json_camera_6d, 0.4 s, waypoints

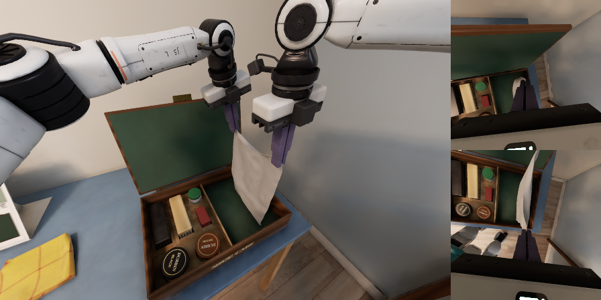R 129 25 365, 10 75 65, 88 -38 30, 2. L 29 -79 516, 19 60 78, 86 -49 17, 2. Base. Head 5 35. Camera 526, 0 -82 -57
{"right": {"position": [0.129, 0.025, 0.365], "rotation": [-0.468, -0.542, 0.698, 0.878, -0.376, 0.296], "gripper": 0.002}, "left": {"position": [0.029, -0.079, 0.516], "rotation": [-0.483, -0.634, 0.605, 0.855, -0.489, 0.170], "gripper": 0.002}, "base": [0.000, 0.000, 0.000], "head": [0.088, 0.612]}

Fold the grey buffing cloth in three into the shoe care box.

{"right": {"position": [0.146, -0.047, 0.323], "rotation": [-0.464, -0.591, 0.660, 0.885, -0.349, 0.309], "gripper": 0.004}, "left": {"position": [0.045, -0.151, 0.473], "rotation": [-0.489, -0.631, 0.602, 0.830, -0.548, 0.100], "gripper": 0.000}, "base": [0.000, 0.000, 0.000], "head": [0.086, 0.612]}
